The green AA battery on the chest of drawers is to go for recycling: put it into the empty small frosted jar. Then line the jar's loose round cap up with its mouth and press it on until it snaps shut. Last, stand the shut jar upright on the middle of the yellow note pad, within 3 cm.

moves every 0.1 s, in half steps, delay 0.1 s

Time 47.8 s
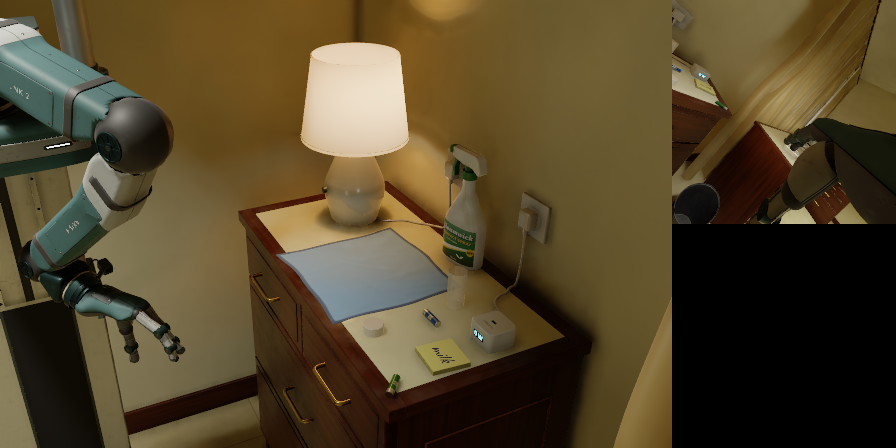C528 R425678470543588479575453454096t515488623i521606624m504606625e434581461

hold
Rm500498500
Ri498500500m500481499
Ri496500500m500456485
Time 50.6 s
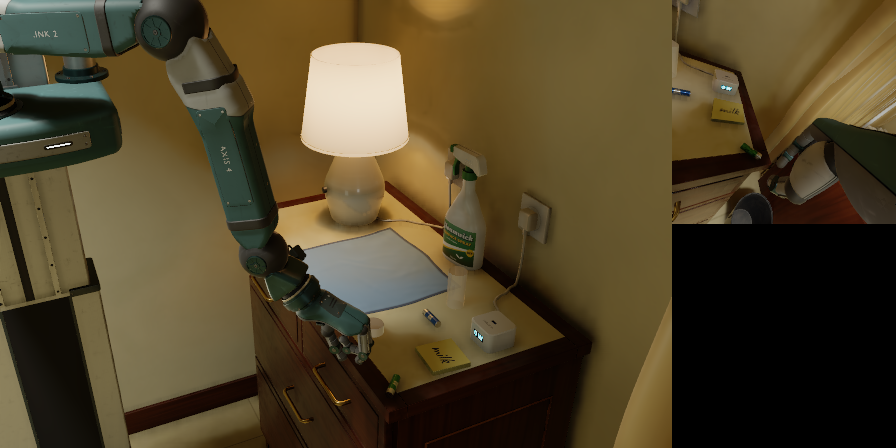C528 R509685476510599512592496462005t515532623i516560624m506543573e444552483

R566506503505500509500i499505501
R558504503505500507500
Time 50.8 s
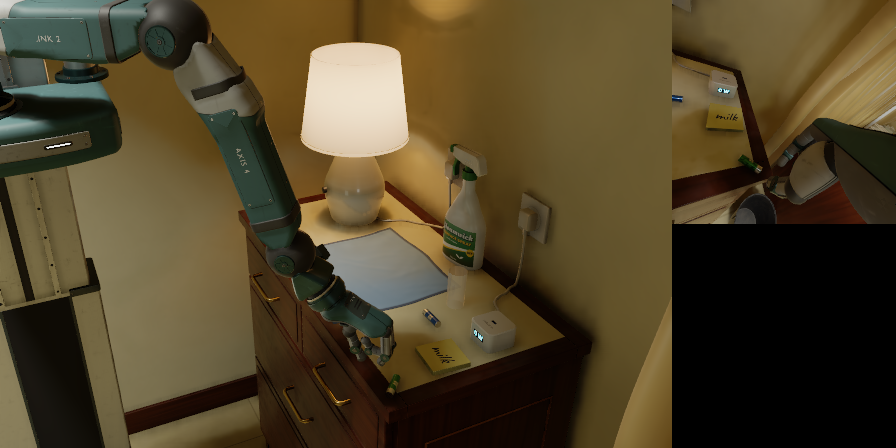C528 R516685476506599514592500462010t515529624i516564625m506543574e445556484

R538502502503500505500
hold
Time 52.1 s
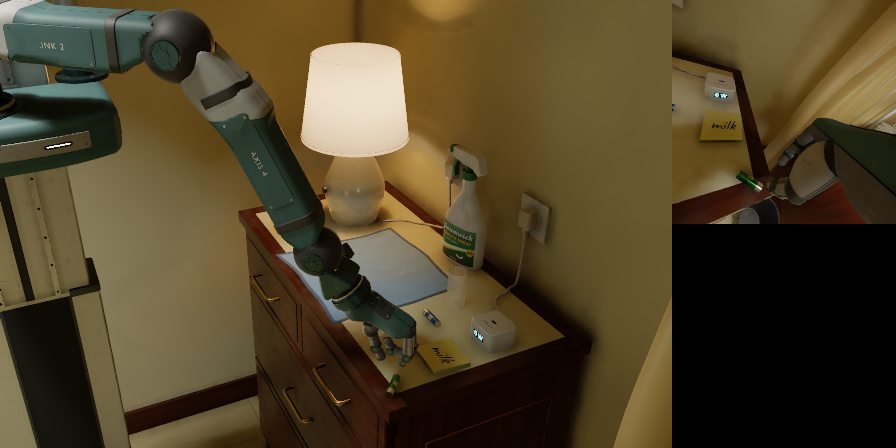C528 R521686477504599515592502462011t515529624i515565625m506543574e445559485

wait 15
R500498500e498500502
hold
hold
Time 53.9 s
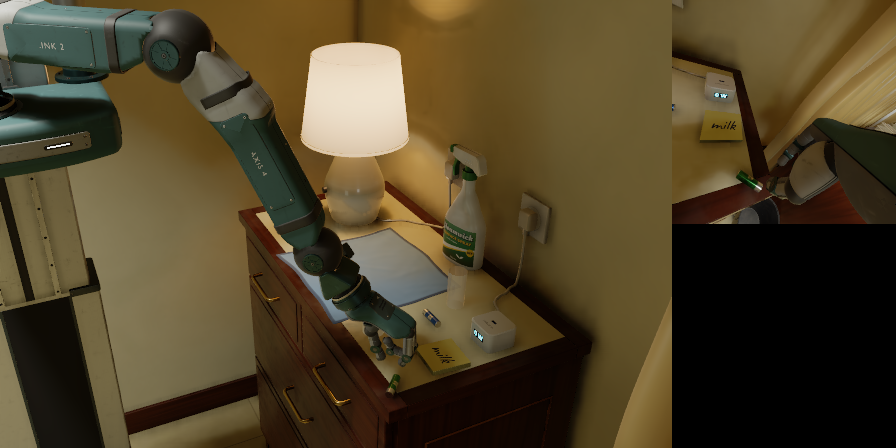C528 R521686477504599515592502462011t515529624i515565625m506543574e445559485

hold
hold
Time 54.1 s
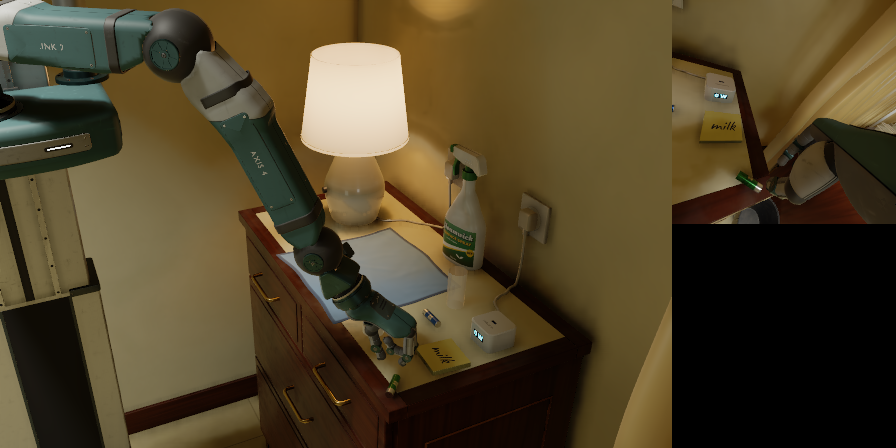C528 R521685477504599515592502462011t515529624i515565625m506543574e445558485

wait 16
R500498500e498500502
hold
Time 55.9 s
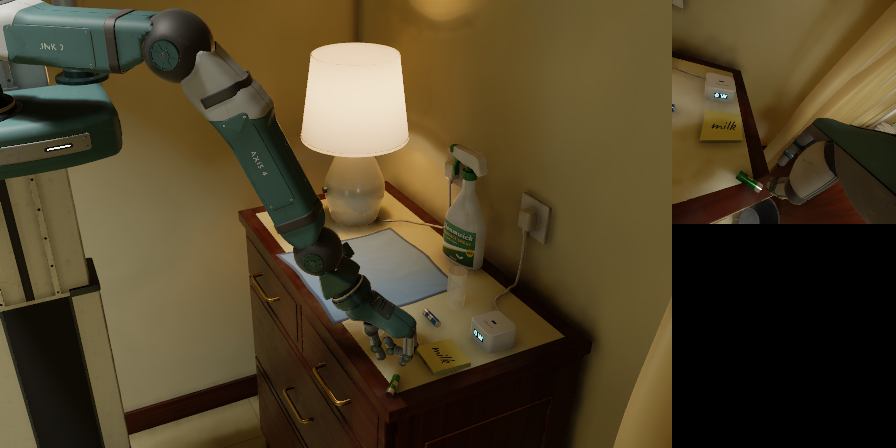C528 R521685477504599515592502462011t515529624i515565625m506543574e445559485

hold
hold
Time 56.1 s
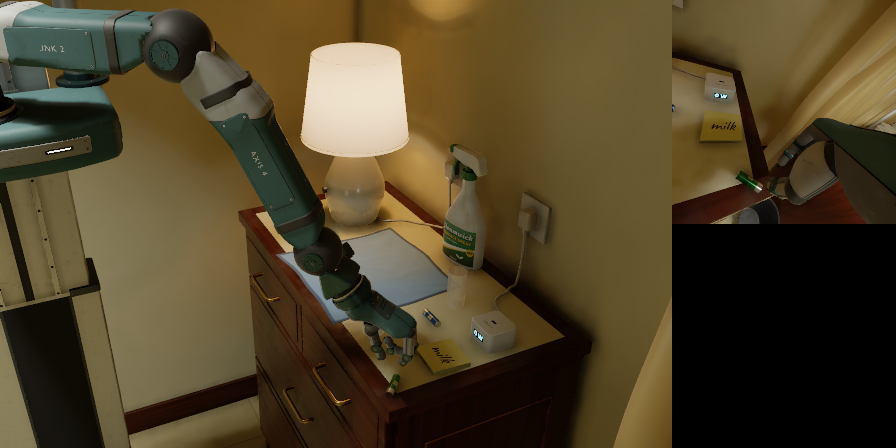C528 R521685477504599515592502462011t515529624i515565625m506543574e445558485

hold
hold
hold
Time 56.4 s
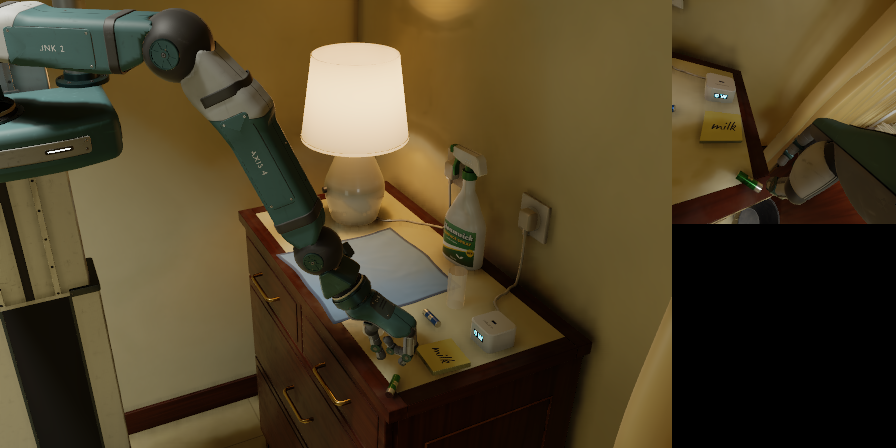C528 R521685477504599515592502462011t515529624i515565625m506543574e445558485

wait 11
R500502500
R500510500e500512500
R500526500e500526500
